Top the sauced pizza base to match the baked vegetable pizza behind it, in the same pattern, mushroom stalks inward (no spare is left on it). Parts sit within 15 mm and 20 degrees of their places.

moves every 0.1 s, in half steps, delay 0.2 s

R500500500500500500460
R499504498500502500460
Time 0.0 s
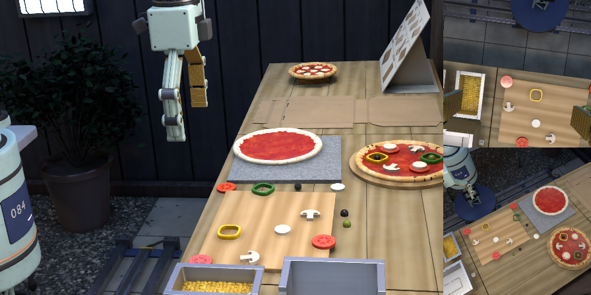C522 R474612564500600500519500598176e396444594

R499512496500506500460
R500528494500512500500
R498542490500520500460
R499558485500528500460
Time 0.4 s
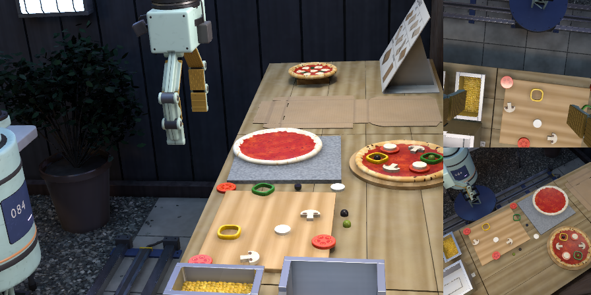C522 R474614563500600500522500597161e397445594

R500566483500532500460
R501572478499536498460
R497574475499538498460
R494576479497538499500
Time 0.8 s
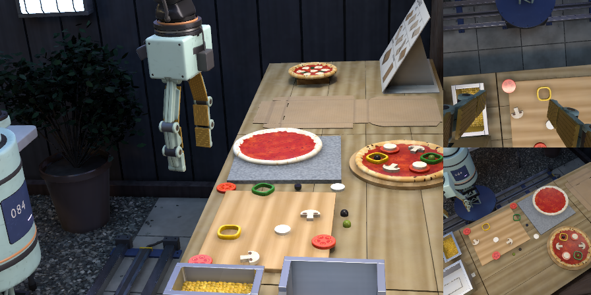C522 R474627560500600501542499591103e405449589

R496582484497536499500
R498582488497536499500
R500580487497536499500
R502582489499536498500
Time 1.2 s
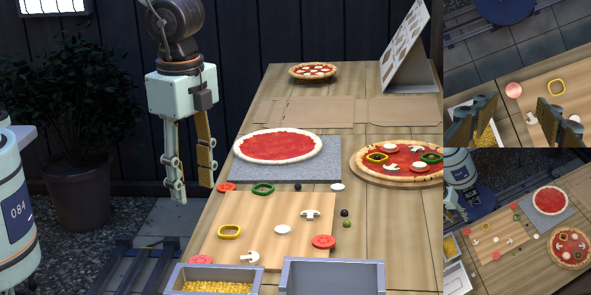C522 R473644556500600501566500575070e416457581

R501582487499538498500
R500576487497534499500
R499564492497528499500
R499544496499520496500
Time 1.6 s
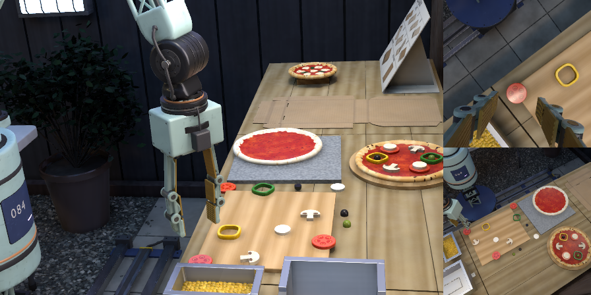C522 R473662553500600501585500553070e429468574

R497526499499514498500
R498512501
R501504502
R500500500499500498500
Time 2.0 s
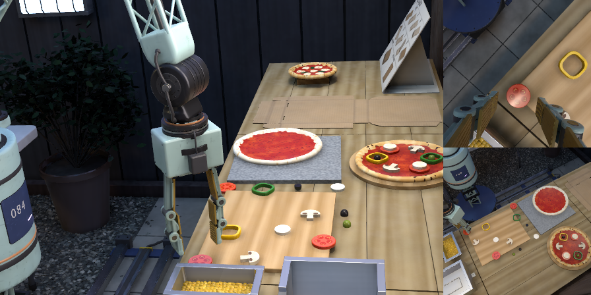C522 R473671552500600500591500541070e436475570

hold
R500500500
R500508500
R501518502
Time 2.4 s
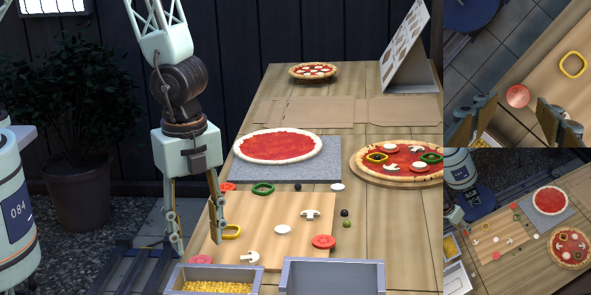C522 R473671552501600500591499541070e436476570

R501528502
R500536504
R499538503
R501534502
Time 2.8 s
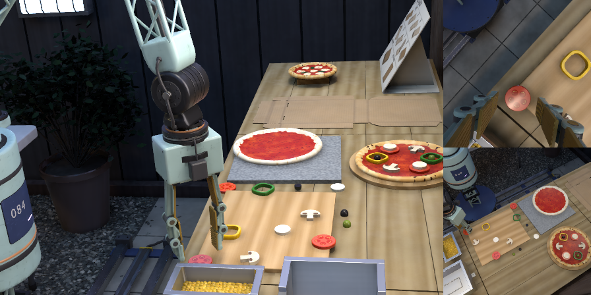C522 R473675553501600500591499541070e438478569

R501522502
hold
hold
R499500498500500500478
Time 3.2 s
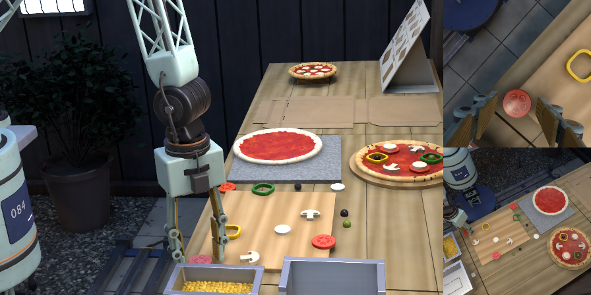C522 R473682553501600500591499541070e443483567

hold
R500500500
hold
hold
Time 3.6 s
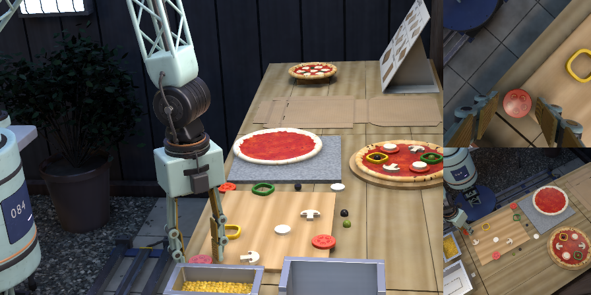C522 R473682553501600500591499541062e443484567

hold
hold
hold
R499496498500500500496
R499490498
